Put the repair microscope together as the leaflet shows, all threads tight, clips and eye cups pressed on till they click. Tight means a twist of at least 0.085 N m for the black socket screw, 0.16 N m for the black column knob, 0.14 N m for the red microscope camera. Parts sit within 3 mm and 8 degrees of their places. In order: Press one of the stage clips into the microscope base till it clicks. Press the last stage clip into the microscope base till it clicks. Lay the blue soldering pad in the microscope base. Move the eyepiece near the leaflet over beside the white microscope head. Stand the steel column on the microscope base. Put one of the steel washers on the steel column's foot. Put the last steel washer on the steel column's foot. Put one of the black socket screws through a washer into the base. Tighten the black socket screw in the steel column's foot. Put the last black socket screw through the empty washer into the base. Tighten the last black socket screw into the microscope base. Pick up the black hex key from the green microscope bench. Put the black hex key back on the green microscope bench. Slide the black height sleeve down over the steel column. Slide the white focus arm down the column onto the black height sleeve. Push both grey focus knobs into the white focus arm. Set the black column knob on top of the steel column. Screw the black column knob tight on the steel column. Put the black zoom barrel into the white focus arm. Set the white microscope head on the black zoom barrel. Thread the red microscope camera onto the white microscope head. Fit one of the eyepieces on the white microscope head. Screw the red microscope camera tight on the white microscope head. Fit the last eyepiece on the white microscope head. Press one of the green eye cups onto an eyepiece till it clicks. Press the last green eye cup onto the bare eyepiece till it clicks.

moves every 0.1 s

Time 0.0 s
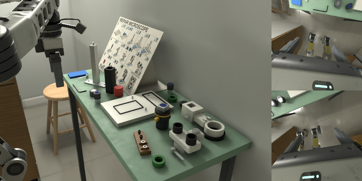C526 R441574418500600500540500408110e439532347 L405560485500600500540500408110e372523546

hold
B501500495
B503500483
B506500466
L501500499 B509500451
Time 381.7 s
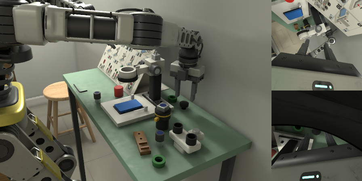C526 R544611453500600499582500442050e504535397 L484565483567541437572443540050e393532564

R500506501500507500500
R500508501501509500500
R500509501501511500500e500501502
R500509500500511500500 Le501497500
R500510501500508500500
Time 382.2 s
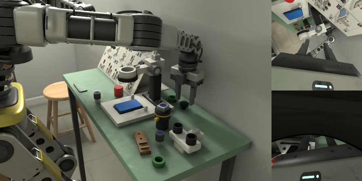C526 R544615453500600500571500429050e504536398 L484565483567541437572443540050e393532564

R500511500501506499500
R500510500
R500507500
hold
hold
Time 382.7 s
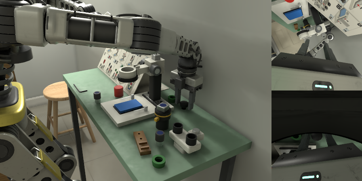C526 R544619454501600501567500425050e503539399 L484565483567541437572443540050e393532564

hold
R500500500500500500460
R500500500500500500460
R500500500500500500460
R500500500500500500490
R500500500500500500490
R500500500500500500490
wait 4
R500496499500499500500
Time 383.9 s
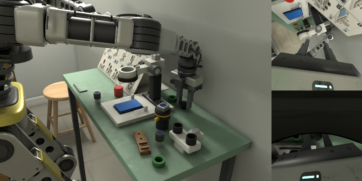C526 R544619454501600501567500425035e503539399 L484565483567541437572443540050e393532564

R500491499500498500500
R500483499500497500500
R499477499500495501500
R499472497499493501500
R498468497499492500500
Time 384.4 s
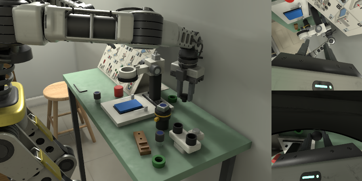C526 R544611453500600501571500430035e504533396 L484565483567541437572443540050e393532564

R497467499500491500500
R496467500500490500500
R494468500500489500500
R494468500500488500500e500481494
R494468501500488501500
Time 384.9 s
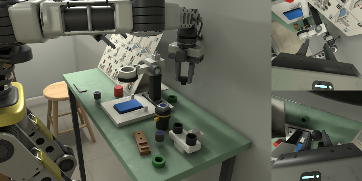C526 R541591453501600501585500447035e505524391 L484565483567541437572443540050e393532564

R493468502500488501500
R493469502500487500500
R493471502500487500500
R492474502499486500500
R491476503499485500500
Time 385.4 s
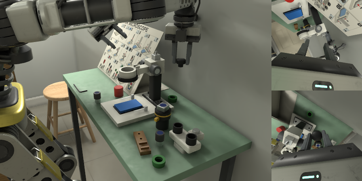C526 R537575454500600500595500469035e504517389 L484565483567541437572443540050e393532564

R490479504500485500500
R489482504500485500500e498489500
R489486505500484500500e498490501
R489487506500483500500
R488488506500483501500
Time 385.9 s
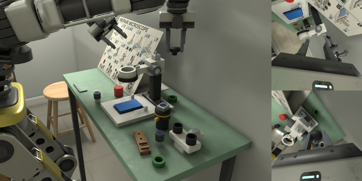C526 R531566456501600500600499499035e503512389 L484565483567541437572443540050e393532564

R488488505500483500500
R488489505500483500500
R488489505500483500500
R489491506500483500500
R489492506500483500500
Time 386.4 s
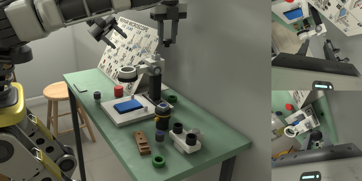C526 R525560459500600500595499531035e503510390 L484565483567541437572443540050e393532564

R488495505500483500500e499495502
R487498505500483500500
R488501505500483500500
R489504505500483500500
R491508504500485500500
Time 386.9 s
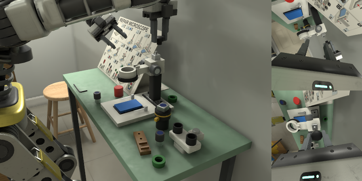C526 R518559462500600500580499560035e503509391 L484565483567541437572443540050e393532564

R493510502500487500500
R496510501500491500500
R499508501500495500500
R500504500
R500501500500499500500
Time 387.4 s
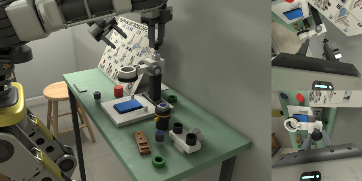C526 R516563463500600500570499571035e503512391 L484565483567541437572443540050e393532564

hold
hold
R500503500
R500505499
R500506499
